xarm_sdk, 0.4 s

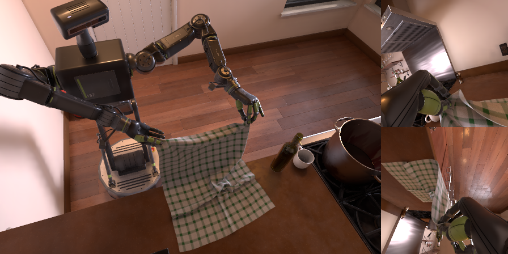R 450 193 1170, 66 74 13, -16 30 -94, 0, tips 14 38 125, 22 50 126, 3 47 126, -13 47 122, -27 48 109. L 449 569 1175, 66 4 -75, -65 -48 -60, 0, tips 15 -36 125, 22 -51 126, 3 -52 126, -12 -47 122, -27 -90 109. Camera 929 140 1946, -55 20 -81, 30 95 3
right.set_servo_cartesian([450.4, 193.4, 1169.6, -82.1, 18.3, -38.9])
right.set_gripper_position(0)
right.move_thumb(14.3, 38.4, 125.3)
right.move_index(21.6, 49.8, 125.5)
right.move_middle(3.4, 47.4, 126.1)
right.move_ring(-12.7, 46.9, 121.6)
right.move_little(-27.1, 48.4, 109.4)
left.set_servo_cartesian([448.6, 568.7, 1175.2, -141.5, -16.7, -66.4])
left.set_gripper_position(0)
left.move_thumb(14.8, -36.4, 125.4)
left.move_index(21.8, -50.9, 125.8)
left.move_middle(3.4, -52.0, 126.0)
left.move_ring(-12.0, -47.2, 122.0)
left.move_little(-27.3, -90.3, 108.8)

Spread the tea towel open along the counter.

right.set_servo_cartesian([412.5, 193.6, 1182.2, -80.9, 16.7, -34.5])
right.move_thumb(15.3, 48.1, 123.0)
right.move_index(21.0, 45.5, 124.4)
right.move_middle(4.1, 43.9, 124.0)
right.move_ring(-12.7, 46.8, 121.6)
left.set_servo_cartesian([404.8, 568.2, 1196.3, -140.8, -17.2, -69.9])
left.move_thumb(15.9, -52.3, 120.0)
left.move_index(20.4, -42.0, 122.1)
left.move_middle(3.9, -47.4, 123.8)
left.move_ring(-12.1, -47.9, 121.9)
left.move_little(-27.5, -89.9, 109.0)
